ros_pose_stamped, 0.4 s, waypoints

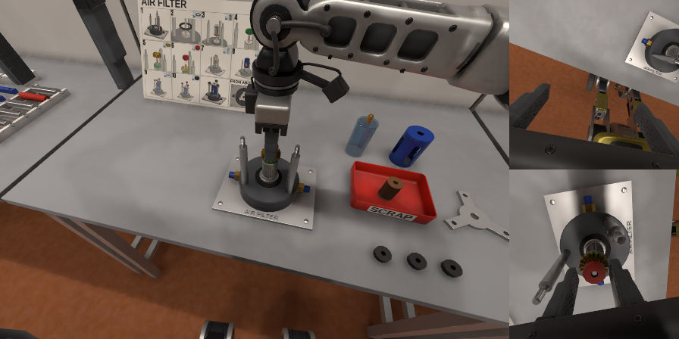R 416 0 143, 1 -1 -100, -100 7 -1, 42. L 331 229 314, 0 0 -100, 0 -100 0, 110. Base. Head 5 50. Camera 117 7 427, 64 6 -77, 9 -100 0
right_pose: {position: {x: 0.4161, y: -0.0002, z: 0.1434}, orientation: {x: -0.683, y: 0.730, z: -0.006, w: 0.000}}
right_gripper: {position: 0.0421}
left_pose: {position: {x: 0.3314, y: 0.2295, z: 0.3136}, orientation: {x: 1.000, y: 0.000, z: 0.000, w: 0.000}}
left_gripper: {position: 0.1100}
base: {forward: 0.0000, left: 0.0000, turn_left: 0.000}
head: {pan: 0.086, tilt: 0.873}

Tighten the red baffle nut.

right_pose: {position: {x: 0.4162, y: -0.0002, z: 0.1434}, orientation: {x: -0.683, y: 0.730, z: -0.006, w: 0.000}}
right_gripper: {position: 0.0341}
left_pose: {position: {x: 0.3314, y: 0.2295, z: 0.3139}, orientation: {x: 1.000, y: 0.000, z: 0.000, w: 0.000}}
head: {pan: 0.086, tilt: 0.871}
